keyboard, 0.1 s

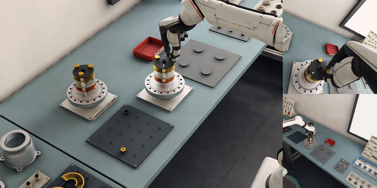R 61 910 1262, 0 100 0, -41 0 91, 5, tips 21 47 177, 23 83 178, 10 64 89, -15 61 80, -31 60 72. Base. Camera 1079, -3 66 75, 100 5 0

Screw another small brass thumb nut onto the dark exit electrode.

> a1 r1 s2 index 0 -1 0
